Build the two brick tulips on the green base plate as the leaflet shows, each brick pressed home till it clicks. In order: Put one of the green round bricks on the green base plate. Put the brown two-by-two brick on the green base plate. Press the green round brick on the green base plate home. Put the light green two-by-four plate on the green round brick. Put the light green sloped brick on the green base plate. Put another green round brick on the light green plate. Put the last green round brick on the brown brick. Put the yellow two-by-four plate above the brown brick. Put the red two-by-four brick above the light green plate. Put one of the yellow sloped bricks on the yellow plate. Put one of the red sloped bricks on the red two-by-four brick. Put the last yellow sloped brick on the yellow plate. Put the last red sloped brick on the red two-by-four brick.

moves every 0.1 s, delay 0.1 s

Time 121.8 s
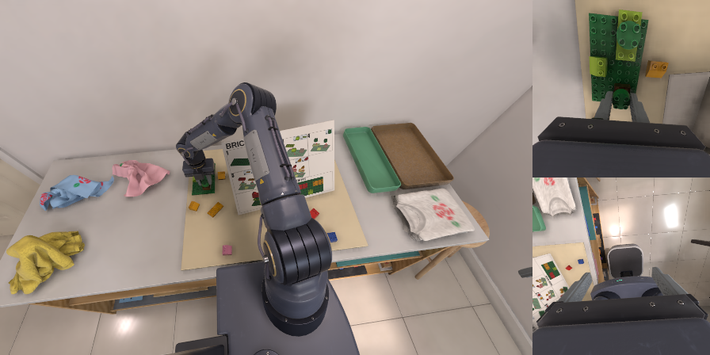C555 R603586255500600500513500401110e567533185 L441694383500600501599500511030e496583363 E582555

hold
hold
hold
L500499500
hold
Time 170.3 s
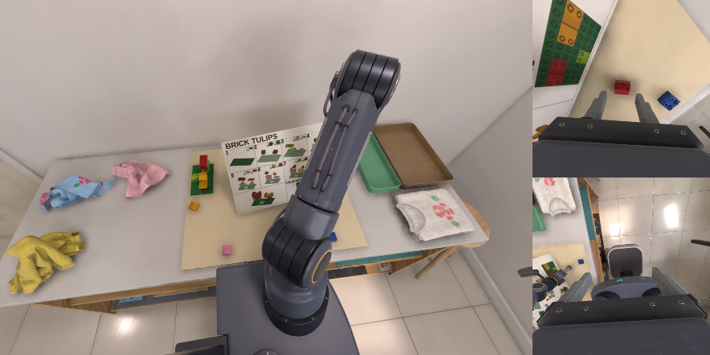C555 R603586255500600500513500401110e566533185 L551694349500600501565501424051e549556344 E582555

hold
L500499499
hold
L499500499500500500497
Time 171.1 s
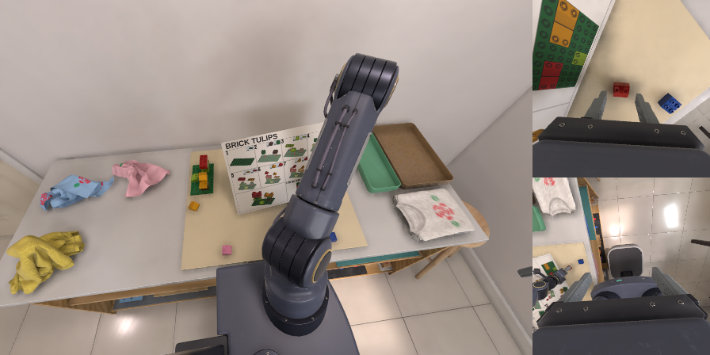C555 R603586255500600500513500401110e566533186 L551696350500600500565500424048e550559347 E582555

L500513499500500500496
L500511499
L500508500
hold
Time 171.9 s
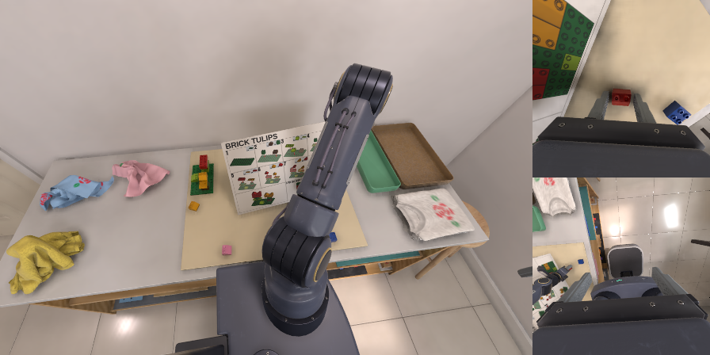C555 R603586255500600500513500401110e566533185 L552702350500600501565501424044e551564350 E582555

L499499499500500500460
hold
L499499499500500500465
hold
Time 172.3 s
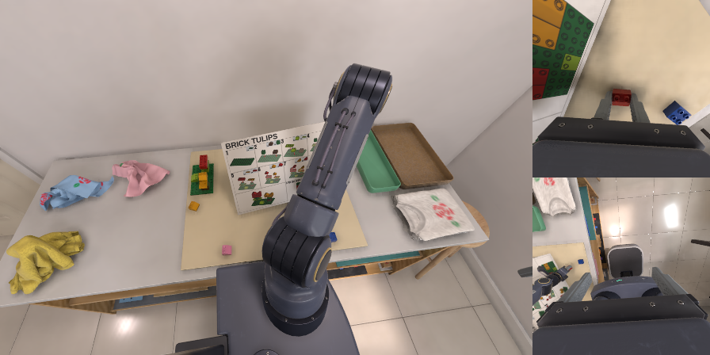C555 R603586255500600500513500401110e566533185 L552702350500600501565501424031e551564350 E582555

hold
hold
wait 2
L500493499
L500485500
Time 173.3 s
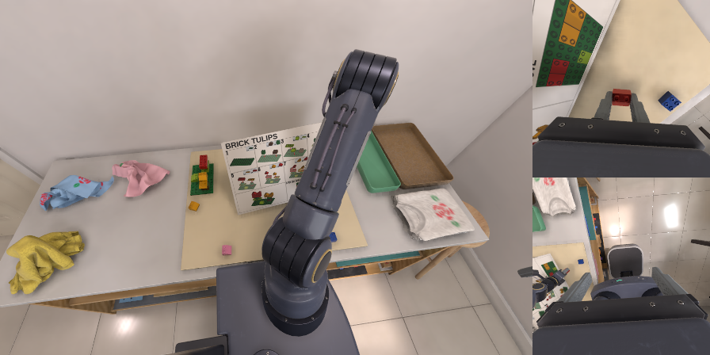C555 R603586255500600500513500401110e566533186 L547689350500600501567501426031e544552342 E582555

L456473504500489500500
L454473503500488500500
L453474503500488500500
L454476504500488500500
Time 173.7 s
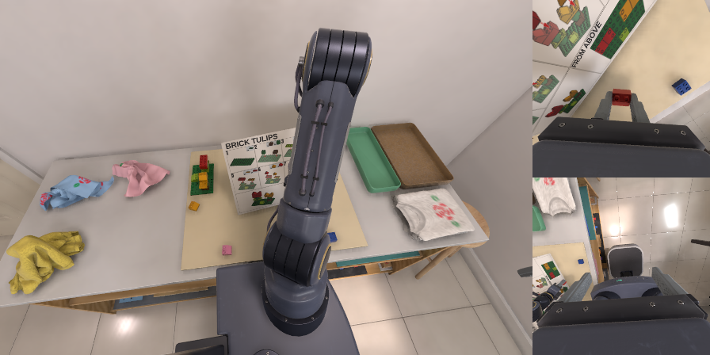C555 R603586255500600500513500401110e566533186 L529678352500600501578500438031e527542336 E582555

L453477502500488500500
L454478500500489501500
L452484497500489501500
L450492494500488500500
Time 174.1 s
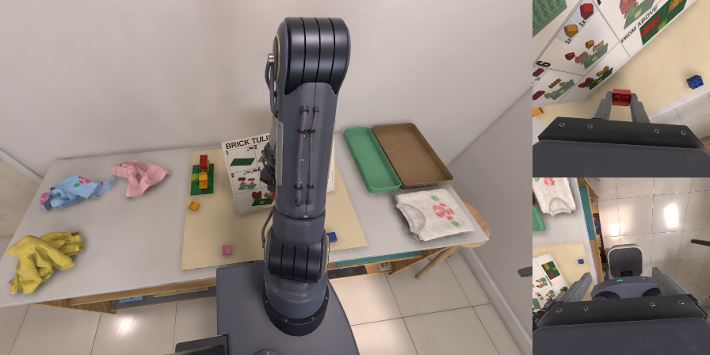C555 R603586255500600500513500401110e566533186 L509669353500600501588501452031e517536328 E582555

L448498492500488500500
L447499491500488500500
L446498491500488501500
L446497491500488501500
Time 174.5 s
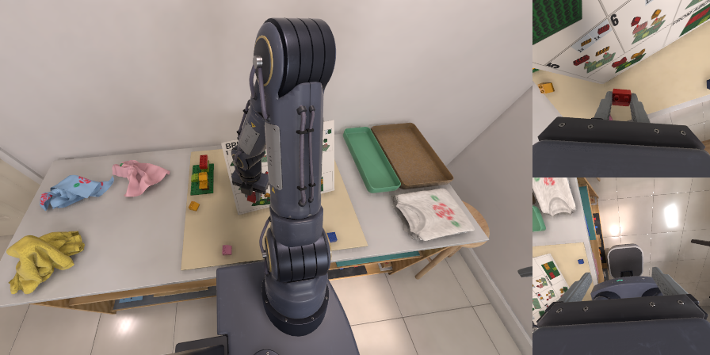C555 R603586255500600500513500401110e567533186 L487668350500600501595500469031e511538330 E582555

L449499495500488500500
L448502499500487500500
L448506504500486501500
L448508506500486501500
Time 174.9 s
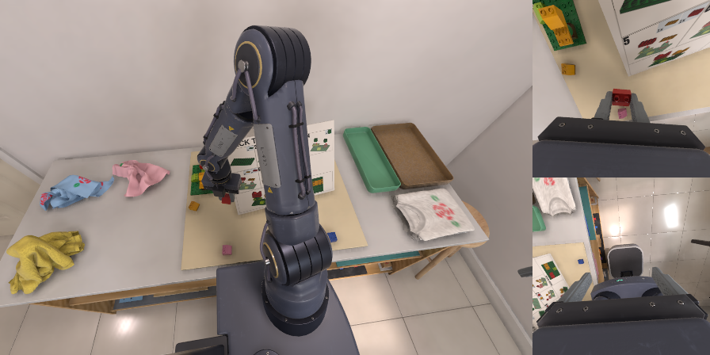C555 R603586255500600500513500401110e567533186 L465669350500600501599500487031e504543337 E582555

L448508507500486500500
L452506510500486500500
L458505517500488501500
L467504525500492501500
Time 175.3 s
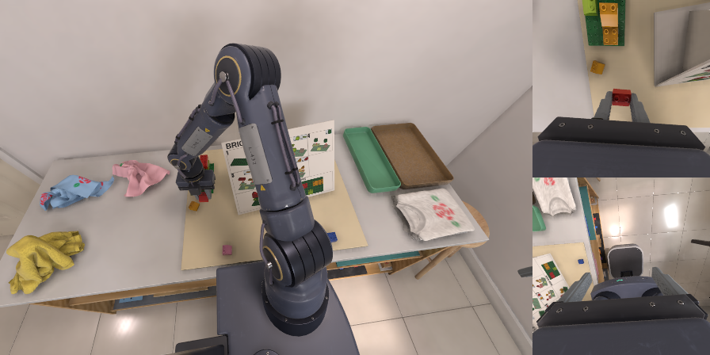C555 R603586255500600500513500401110e567533186 L445672356500600500600500507031e494554345 E582555

L478504535500496501500
L486505543
L490505550
L490505553501500500500
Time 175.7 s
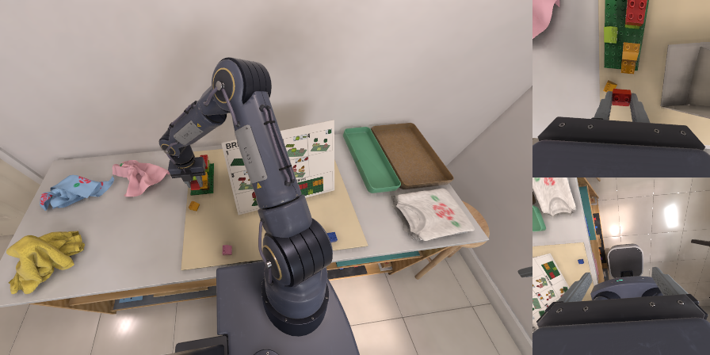C555 R603586255500600500513500401110e567533185 L437675373499600499599501511031e492563352 E582555

L491504553
L494503551
L499502550
L503502550
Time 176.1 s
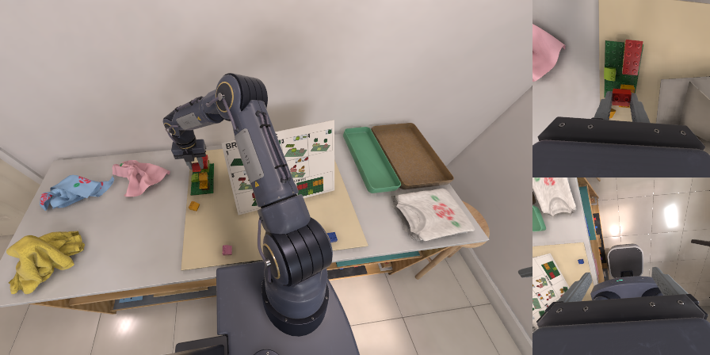C555 R603586255500600500513500401110e567533185 L435676396499600500599501511031e490576358 E582555

L504505543
L503509535
L502512520
L501512508
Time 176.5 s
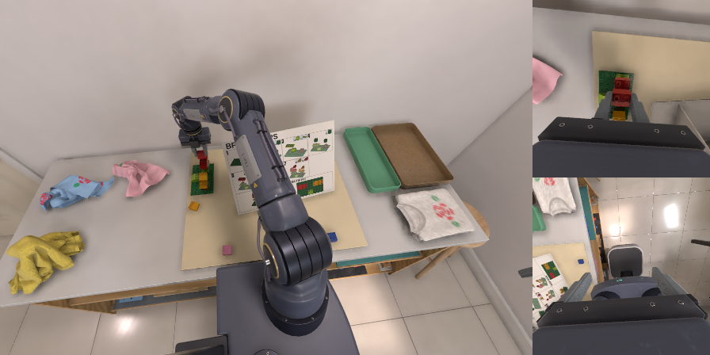C555 R603586255500600500513500401110e567533185 L436680410499600500599501511031e489587362 E582555

L500507501
hold
L500499499
hold
hold
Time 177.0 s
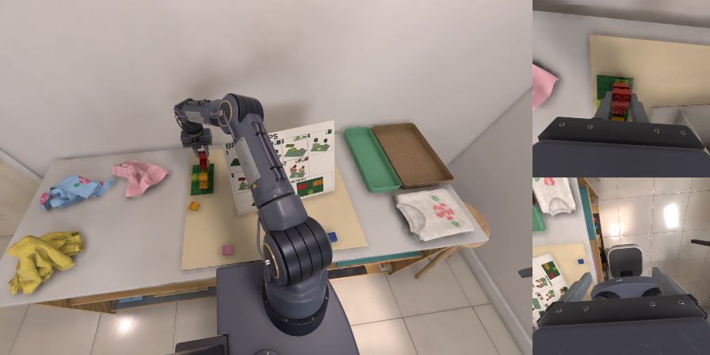C555 R603586255500600500513500401110e567533185 L437682411499600500599501511031e488589362 E582555

L499501499
L498503500
L498504500
L499504499
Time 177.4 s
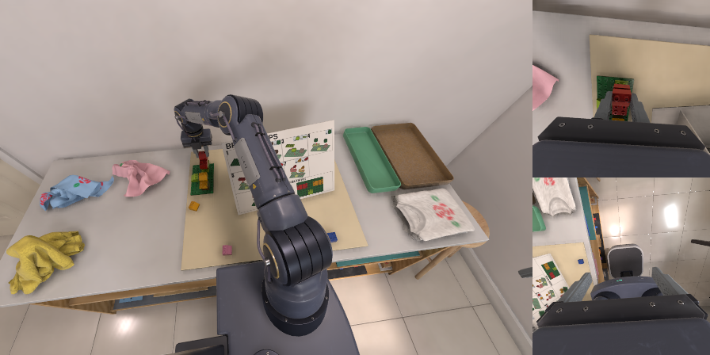C555 R603586255500600500513500401110e567533185 L436683411499600500599501511031e488590362 E582555

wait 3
L500502499
L500503499
hold
hold
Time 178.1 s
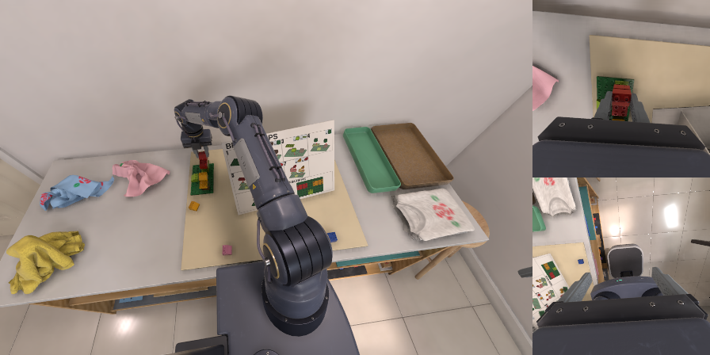C555 R603586255500600500513500401110e567533186 L436684412499600500599501511031e487590363 E582555

hold
L500504500500499500500
hold
hold
L500503498
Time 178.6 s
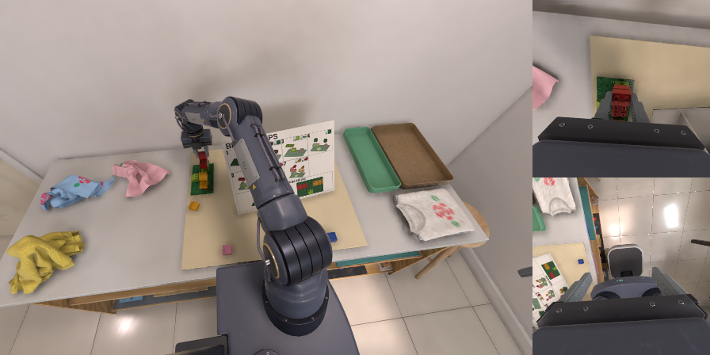C555 R603586255500600500513500401110e567533186 L436684412499600500599501512031e487591363 E582555

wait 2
L500504498
L500506498
L500507498
L500508498
L500508498
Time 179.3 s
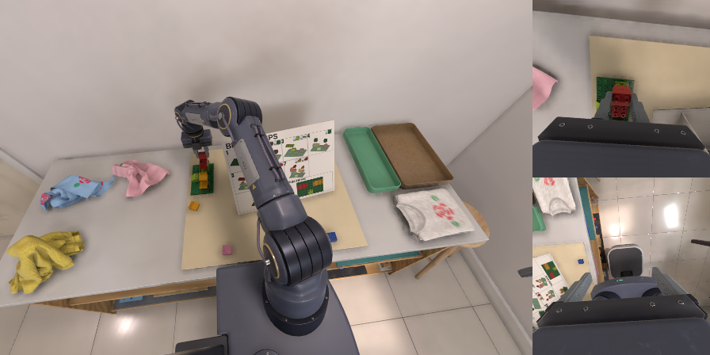C555 R603586255500600500513500401110e566533186 L436684412499600500599501512031e487591363 E582555

L500509498
L500511498
L500512497
L500513497
L499514497
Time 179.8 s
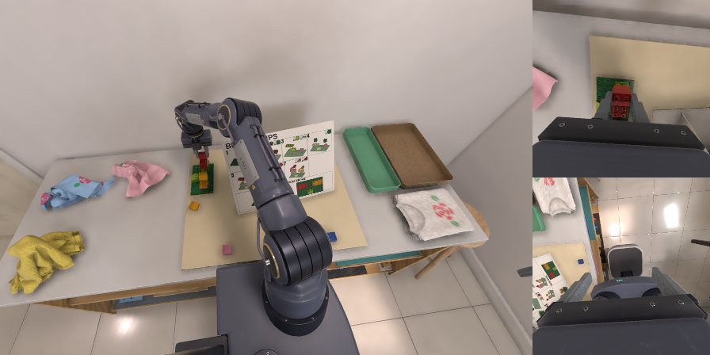C555 R603586255500600500513500401110e566533186 L436685412499600500599501512031e487592363 E582555

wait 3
L500511498
L500508498
L500505498
L501503498
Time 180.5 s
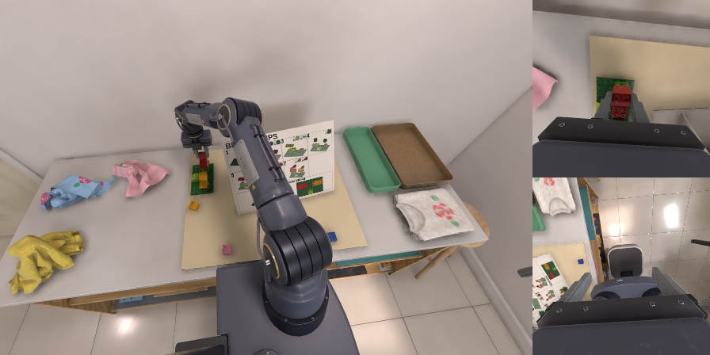C555 R603586255500600500513500401110e566533186 L436684412499600500599501512031e487591363 E582555

L500501498
L500499498
L500498498
hold
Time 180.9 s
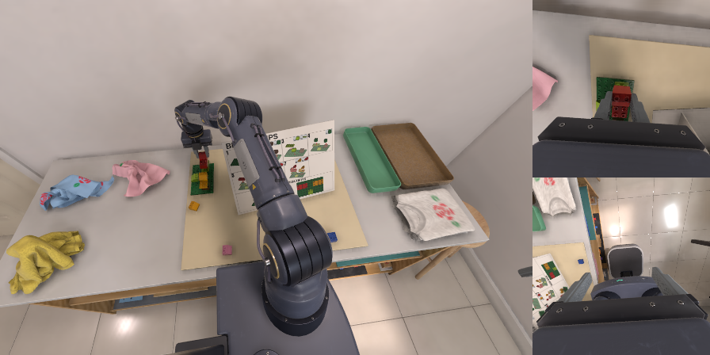C555 R603586255500600500513500401110e567533185 L436684411499600500599501512031e488590362 E582555

hold
L499498499
hold
hold
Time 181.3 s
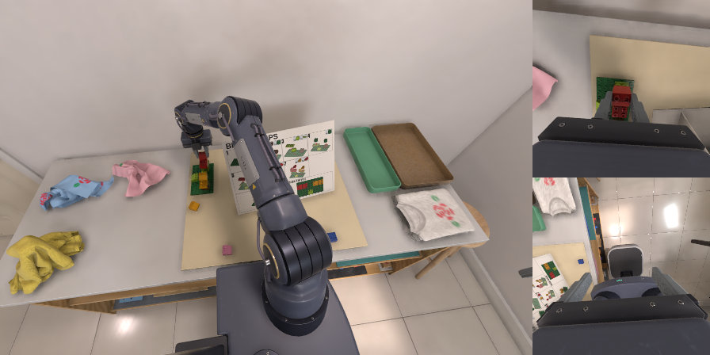C555 R603586255500600500513500401110e567533185 L436684411499600500599501512031e487590362 E582555

hold
L500500499500500500515
hold
hold
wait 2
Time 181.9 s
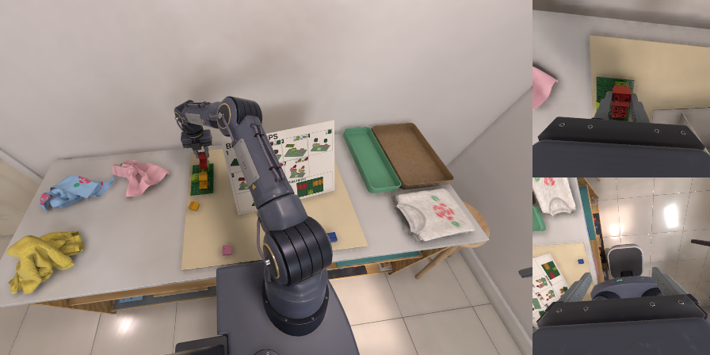C555 R603586255500600500513500401110e567533185 L436684411499600500599501512040e487591362 E582555

hold
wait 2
L500494498
L501488497
L500483494500498500500
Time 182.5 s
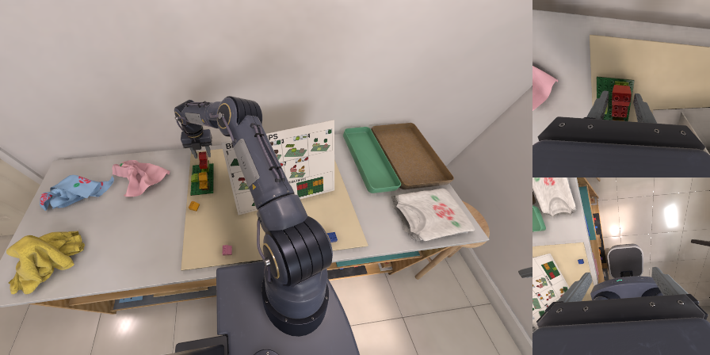C555 R603586255500600500513500401110e567533185 L436683411499600500599501512046e488589362 E582555

L498482490500495500503
L497487482500490500500
L496494474500485500500
L496499470500482499500
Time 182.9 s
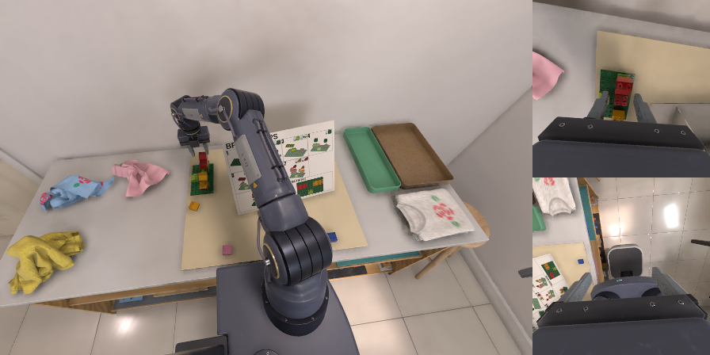C555 R603586255500600500513500401110e567533185 L435677406499600500598501522048e489582360 E582555

L496501469500482499500
L496501468500483500500
L496501466500483500503
L496500466500482500500
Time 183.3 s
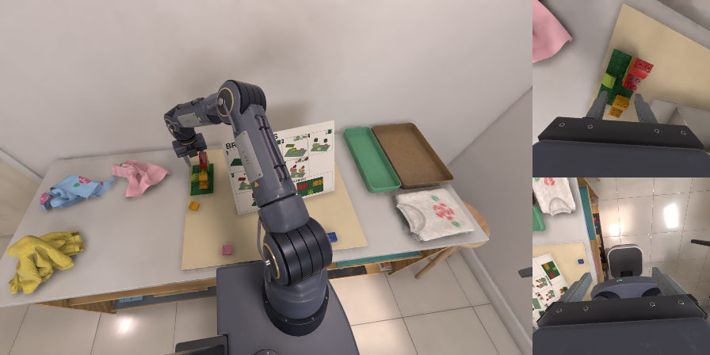C555 R603586255500600500513500401110e567533185 L433678393499600500588501547052e490575358 E582555

L496501468500482500500
L498503471500483500500
L499505474500483500500
L499506474500482500500
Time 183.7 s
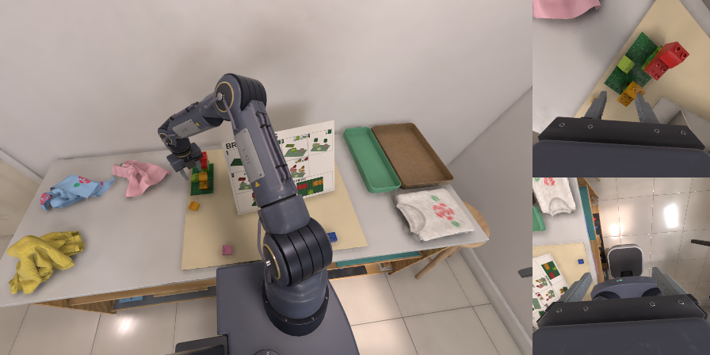C555 R603586255500600500513500401110e567533185 L432679380499600500574500568052e490572356 E582555

L498507475500483500500
L498507474500483500500
L498507474500483500500
L498508475500482500500
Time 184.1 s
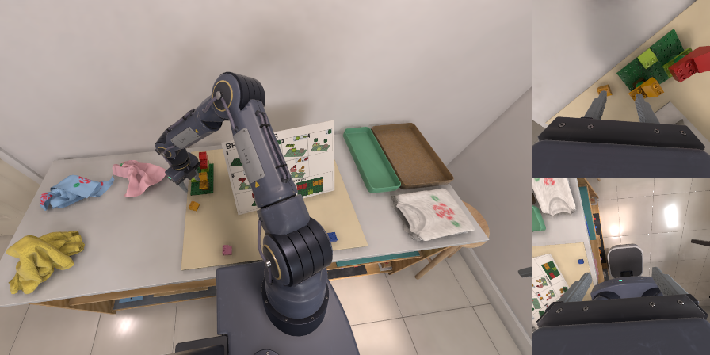C555 R603586255500600500513500401110e567533185 L431682369499600500554500584052e489571355 E582555

L498511477500483500500
L498518481500485500500
L500524486500488499500
L501521491500492500500
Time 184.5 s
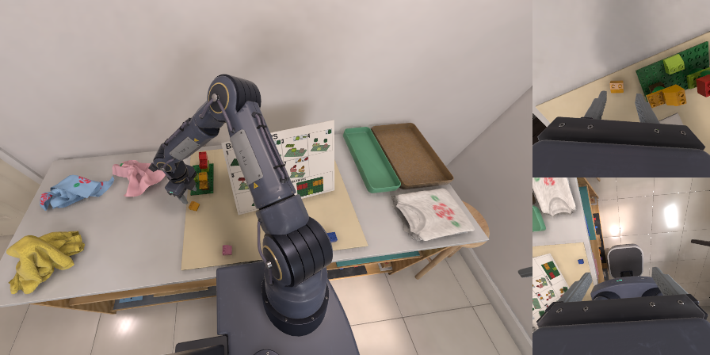C555 R603586255500600500513500401110e567533186 L430688361499600500533500595052e485575356 E582555

L500515494500495500500
L500506496
L500502498500499500500
hold
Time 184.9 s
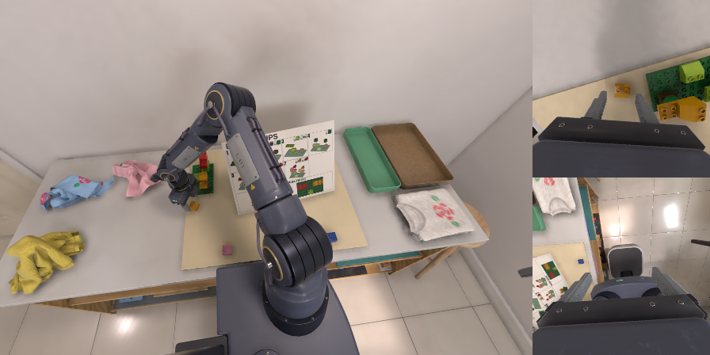C555 R603586255500600500513500401110e567533185 L430694359499600500526500596052e484578356 E582555

hold
L500501500500500500497
L501504500
L501508500
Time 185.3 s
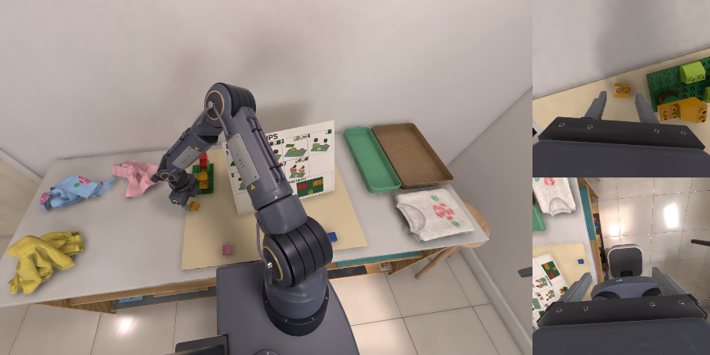C555 R603586255500600500513500401110e567533185 L430695359499600500526500597051e484578357 E582555

L501512500500500500493
L501514500
L500513500
L500509500
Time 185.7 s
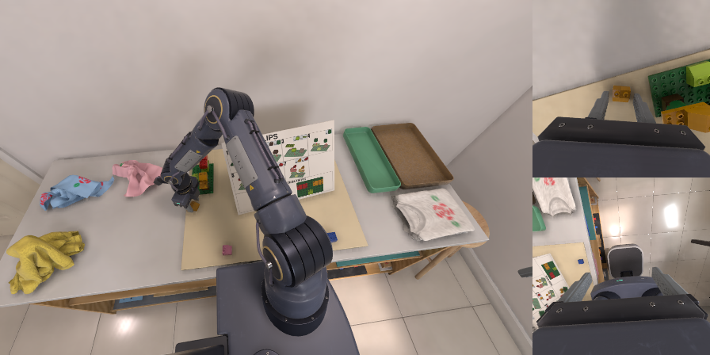C555 R603586255500600500513500401110e567533185 L430700359499600499526501597044e482582357 E582555

L500505500
L500502500
hold
hold
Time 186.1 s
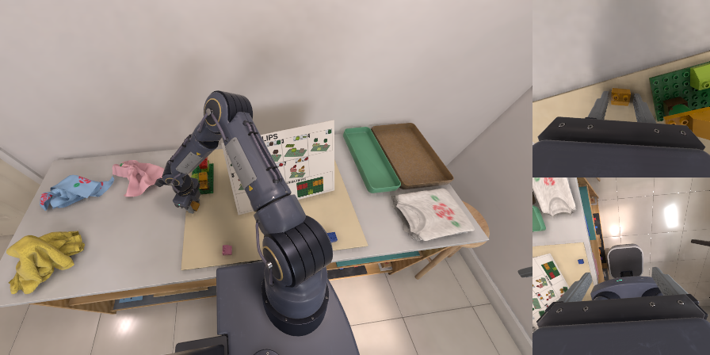C555 R603586255500600500513500401110e567533185 L430702359499600499526501597044e482583358 E582555

L500499499500500500460
L500499499500500500460
L500500499500500500460
hold
hold
L500499499
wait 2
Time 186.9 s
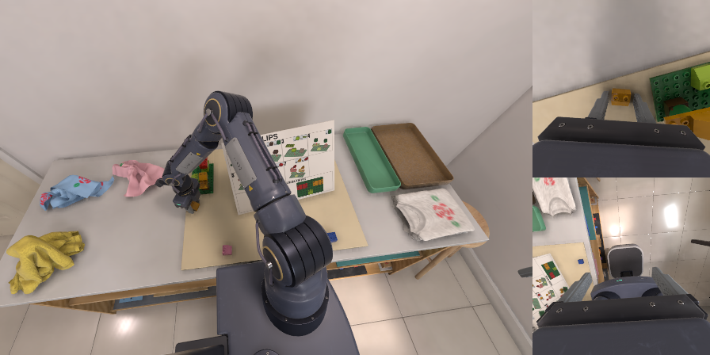C555 R603586255500600500513500401110e567533185 L430702359499600499526501597031e482584358 E582555

L500499499500500500469
hold
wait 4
L500495499501498500500
L500489499501495500500
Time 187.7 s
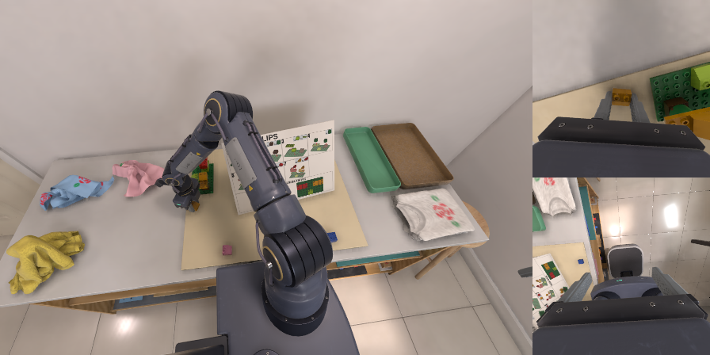C555 R603586255500600500513500401110e567533185 L430701359499600500525500597031e482583357 E582555

L500482500500490500500
L500478501500487500500
L501482501500484500500
L502488502500482500500
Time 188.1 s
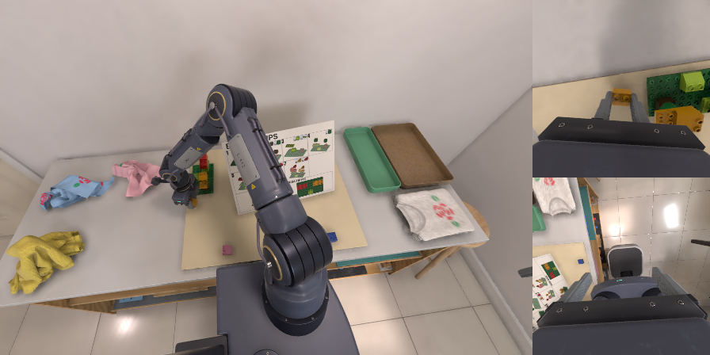C555 R603586255500600500513500401110e567533185 L430694360499600500507500600031e485578357 E582555

L502491503500481500500
L501492503500481500500
L501492503500481499500
L500491503500481500500
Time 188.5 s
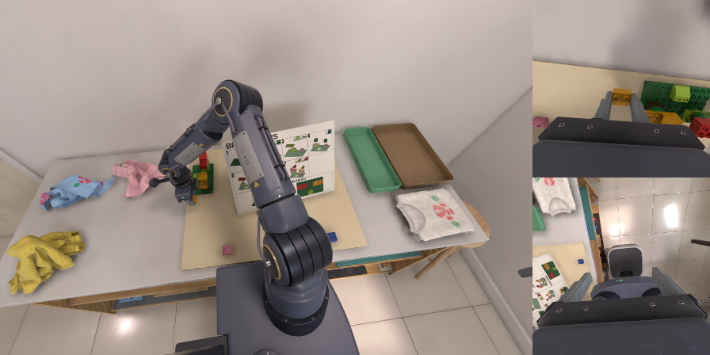C555 R603586255500600500513500401110e567533185 L431691361500600499479500598031e488578358 E582555

L501491502500481500500
L503491502500481500500
L502492501500481500500
L502493501500481500500
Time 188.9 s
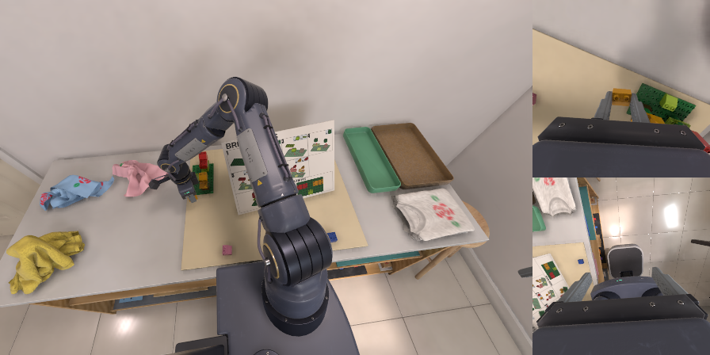C555 R603586255500600500513500401110e567533185 L432687362500600499452501588031e491577359 E582555

L502494503500481500500e509503505
L503495506500481500500
L504497508500481500500
L504497508500481500500
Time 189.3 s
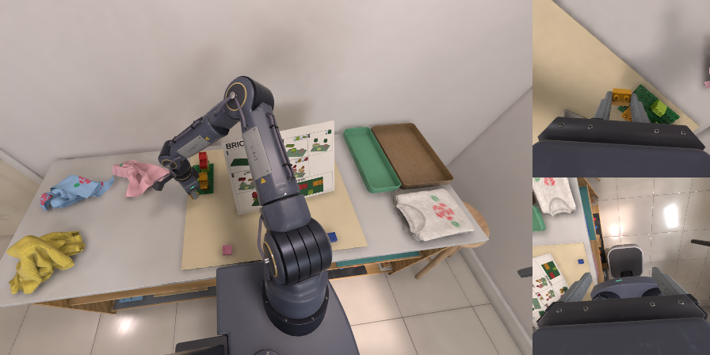C555 R603586255500600500513500401110e567533185 L433685364500600499429501571031e495578361 E582555

L504497507501482500500
L503496507501481500500
L504497507500481500500
L504497507500481500500
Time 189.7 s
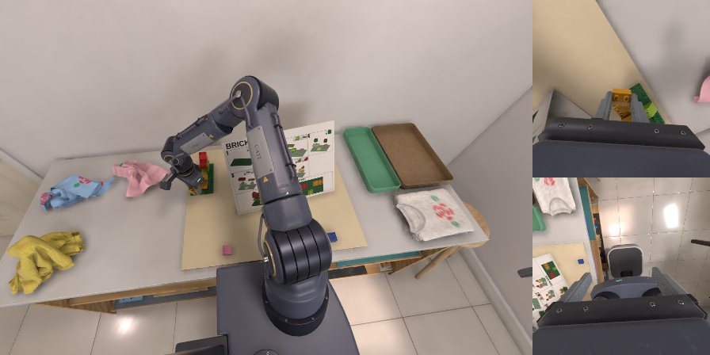C555 R603586255500600500513500401110e567533185 L435684367500600499413500549031e498579362 E582555

L504497507500482500500
L505496507500482500500
L504496507500481500500
L504497508500481500500
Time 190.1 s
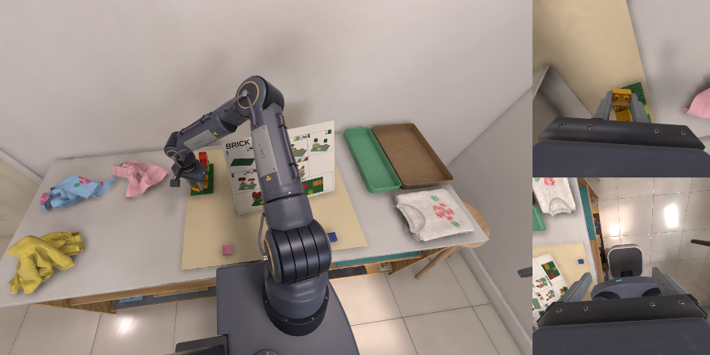C555 R603586255500600500513500401110e567533185 L437683371500600499403500523031e501579363 E582555

L504499510500481500500
L504500512500481500500
L504502511501483500500
L503504509501485500500
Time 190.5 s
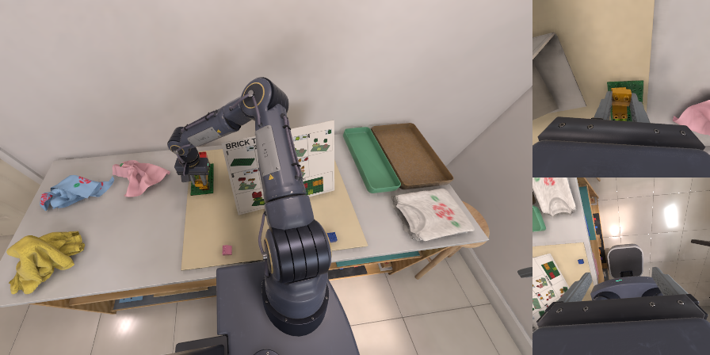C555 R603586255500600500513500401110e567533185 L439683375501600500400500496031e504582365 E582555

L502507505500492500500
L501508502500497499500
L501506500
hold
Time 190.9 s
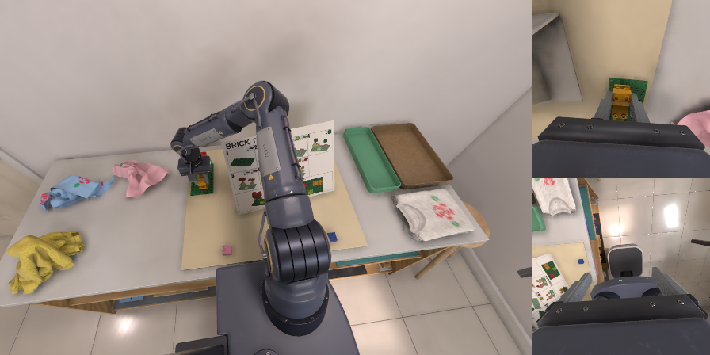C555 R603586255500600500513500401110e567533185 L440686377501600500401501488031e504584365 E582555

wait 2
L500501499
L500503498
L499504498
L498503498500500501500
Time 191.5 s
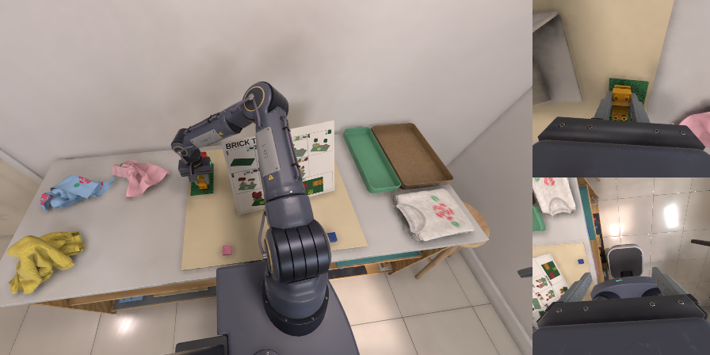C555 R603586255500600500513500401110e567533185 L440687377501600500401501488031e503585366 E582555

L498502499
hold
hold
hold
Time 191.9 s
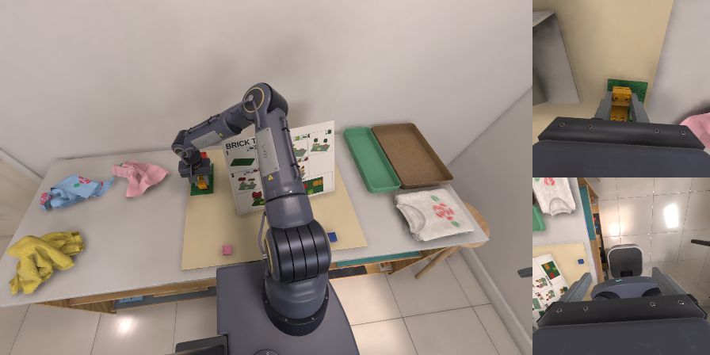C555 R603586255500600500513500401110e567533185 L439688377500600500401500488031e503585366 E582555

L501500499
hold
L501500499
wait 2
L500501500
hold
L500502500
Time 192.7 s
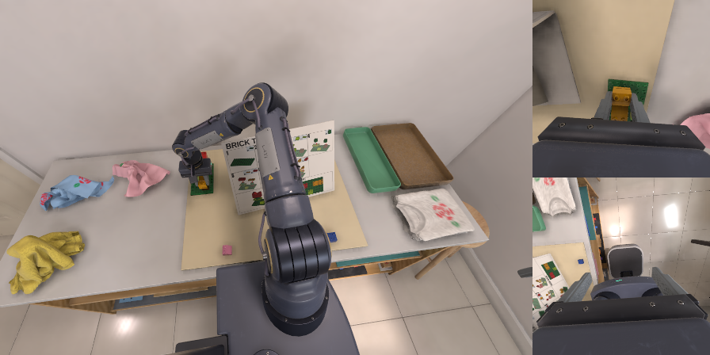C555 R603586255500600500513500401110e567533186 L440689377500600500401500488031e503586366 E582555

L500503500
L501504499
L501505499
L500506499
L500508499
L500509500
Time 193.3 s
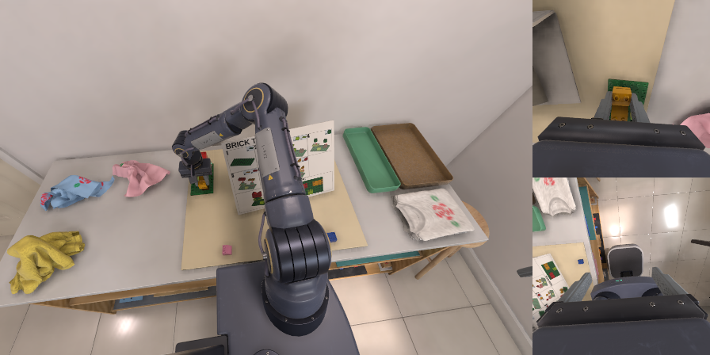C555 R603586255500600500513500401110e566533186 L439689377500600501401501488031e503586366 E582555

L500510500
L500507500
hold
L501508500
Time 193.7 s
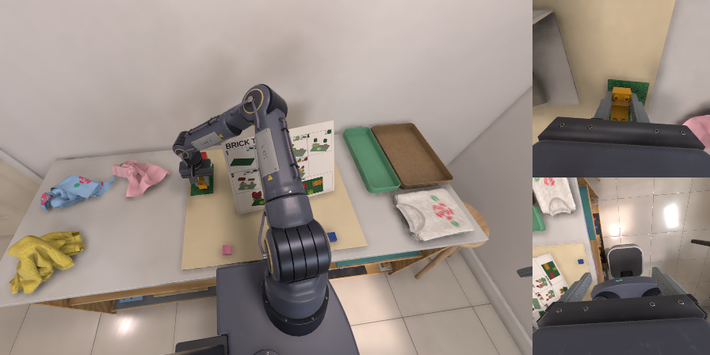C555 R603586255500600500513500401110e566533186 L439690377500600500401500488031e503586367 E582555

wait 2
L500506500
L500504500
L500502500
L500500500
L500499500
L499497500
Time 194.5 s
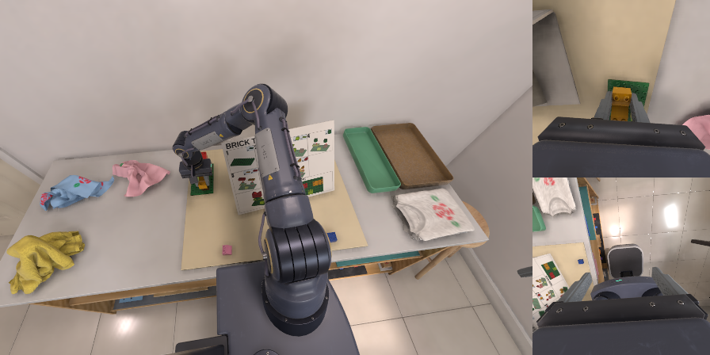C555 R603586255500600500513500401110e567533186 L440690377500600500401500488031e503586366 E582555

L499496500
L499496500500500500500
hold
hold
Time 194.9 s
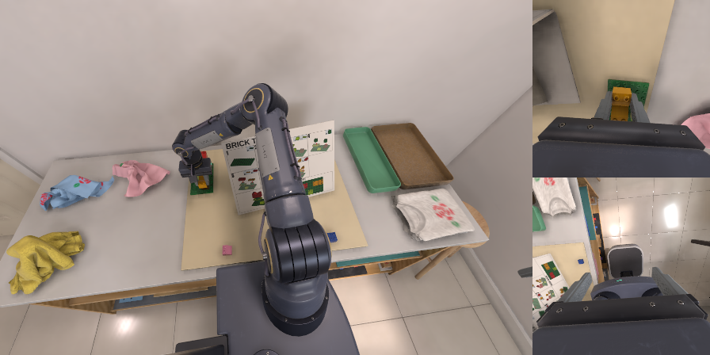C555 R603586255500600500513500401110e567533185 L440689377501600499401501488031e503586366 E582555

hold
L500501499
L500502499500500500515
L500502499
hold
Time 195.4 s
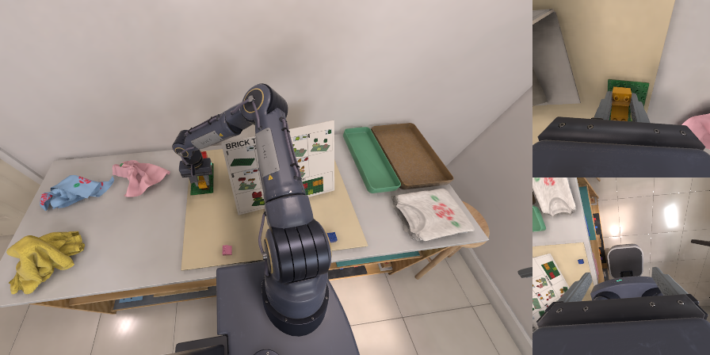C555 R603586255500600500513500401110e567533185 L440689377501600499401501488031e503586366 E582555

hold
hold
hold
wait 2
L500494499
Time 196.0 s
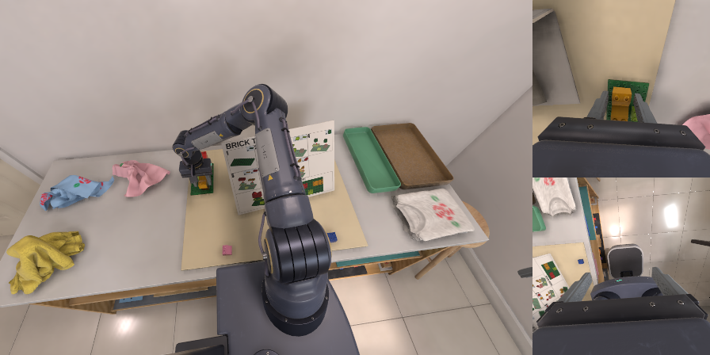C555 R603586255500600500513500401110e567533185 L440690377501600499401501488046e503586366 E582555

L500488499
L499480501500502500500
L498476503500504500500
L497477507500509500500
